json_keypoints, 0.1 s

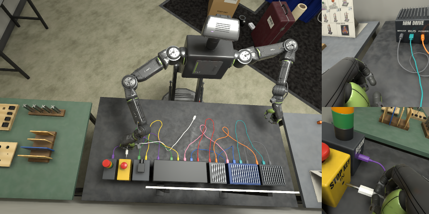R 571 -486 38, 40 -1 -92, -7 -100 -1, 0, tips 18 41 106, 19 58 108, 6 45 63, -10 43 56, -22 42 51. L 367 451 116, 24 -30 -92, -78 -63 0, 5, tips 18 -32 107, 18 -61 108, 7 -44 74, -10 -40 66, -22 -39 60. Base. Camera 790 -334 1258, -40 5 -92, -1 100 6
{"right": {"points": [523.6, -484.8, 148.3, 571.7, -476.5, 38.2, 570.3, -496.5, 37.9], "thumb": [17.7, 41.4, 105.8], "index": [18.7, 57.7, 107.6], "middle": [6.2, 45.3, 63.0], "ring": [-9.9, 42.8, 56.2], "little": [-21.7, 41.6, 51.1]}, "left": {"points": [337.9, 487.1, 227.3, 356.8, 443.4, 116.5, 376.6, 459.3, 116.5], "thumb": [18.0, -32.0, 106.8], "index": [18.2, -61.0, 107.7], "middle": [6.5, -43.8, 73.7], "ring": [-10.0, -40.1, 65.7], "little": [-21.5, -38.9, 59.6]}, "base": [0.0, 0.0, 0.000]}

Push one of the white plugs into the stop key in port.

{"right": {"points": [532.1, -484.6, 148.2, 580.5, -476.3, 38.2, 579.0, -496.6, 37.9], "thumb": [18.6, 46.1, 103.3], "index": [19.5, 53.8, 105.4], "ring": [-10.0, 42.6, 56.4], "little": [-21.1, 41.1, 51.4]}, "left": {"points": [337.7, 487.0, 227.4, 356.7, 443.4, 116.5, 376.4, 459.2, 116.6], "thumb": [17.9, -32.1, 106.8], "index": [18.1, -60.8, 107.6], "middle": [6.5, -44.3, 73.1], "ring": [-10.0, -40.0, 65.7], "little": [-21.0, -39.0, 59.0]}, "base": [0.1, 0.0, 0.000]}
